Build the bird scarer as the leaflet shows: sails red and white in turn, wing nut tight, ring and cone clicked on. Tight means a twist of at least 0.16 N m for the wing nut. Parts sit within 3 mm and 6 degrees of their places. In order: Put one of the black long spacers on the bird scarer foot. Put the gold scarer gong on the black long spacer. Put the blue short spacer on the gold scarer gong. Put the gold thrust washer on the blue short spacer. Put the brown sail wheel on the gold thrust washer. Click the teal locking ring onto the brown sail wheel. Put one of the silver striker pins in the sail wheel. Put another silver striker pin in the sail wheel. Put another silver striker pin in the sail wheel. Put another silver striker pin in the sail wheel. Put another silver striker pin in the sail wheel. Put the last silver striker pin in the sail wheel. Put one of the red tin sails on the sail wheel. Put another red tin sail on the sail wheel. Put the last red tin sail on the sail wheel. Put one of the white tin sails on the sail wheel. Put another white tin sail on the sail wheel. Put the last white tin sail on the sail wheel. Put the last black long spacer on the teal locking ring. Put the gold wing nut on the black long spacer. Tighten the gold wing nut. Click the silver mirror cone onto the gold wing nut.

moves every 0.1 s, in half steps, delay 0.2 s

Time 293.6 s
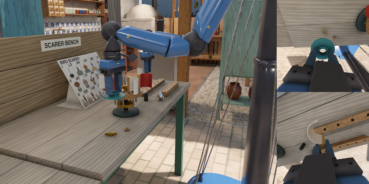C516 R512575648500600501558499581019e586522618 L474563486500600500560500580040e552518496

R495488457498536501500
R493488459500536500500
R492488460500536500500
R493486461500536500500
R494484463500536500500
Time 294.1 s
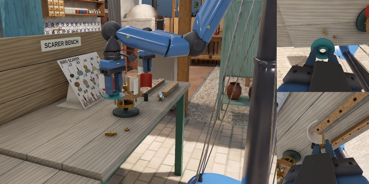C516 R510572637500600501583500556019e587522614 L474563486500600500560500580040e552518496

R492484464498536501500
R491486462498534501500
R494486463500534500500
R495486462500536500500
R494486460500536500500
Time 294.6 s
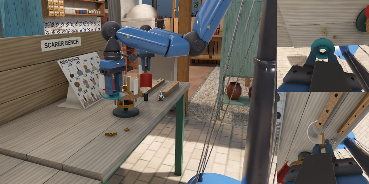C516 R509568626500600501597500525019e586522612 L474563486500600500560500580040e552518496

R493486461500536500500
R492484460498536501500
R490482454498536501500
R488480448500536500500
R488482445500536500500
